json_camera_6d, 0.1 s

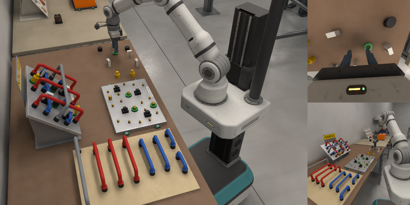R -218 -308 1807, 1 77 64, -31 -60 73, 44. Base. Camera 978, 0 -77 -64
{"arm": {"position": [-0.218, -0.308, 1.807], "rotation": [-0.951, 0.206, -0.233, -0.310, -0.604, 0.734], "gripper": 0.044}, "base": [0.000, 0.000, 0.000]}

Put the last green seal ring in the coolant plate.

{"arm": {"position": [-0.226, -0.320, 1.837], "rotation": [-0.951, 0.204, -0.232, -0.309, -0.608, 0.731], "gripper": 0.044}, "base": [0.000, 0.000, 0.000]}
